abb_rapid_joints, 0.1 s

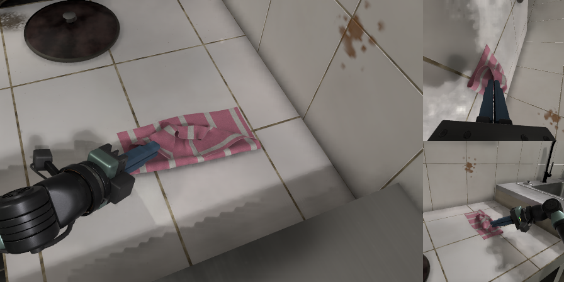R joints 30 9 -6 106 49 -77 38, 564 -37 29, 73 47 -50, 42 27 87, 2. Torso joints 525. Camera 487 -367 559, 28 49 -83, 92 -39 9
MoveAbsJ [30.1,8.8,-5.7,105.7,49.2,-77.2,38.4], vmax, fine, tool0;
g_MoveTo 1.6;
Set_torso [525.5];

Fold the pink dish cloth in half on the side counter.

MoveAbsJ [29.9,9.0,-5.9,105.7,49.0,-77.1,38.8], vmax, fine, tool0;
g_MoveTo 15.6;
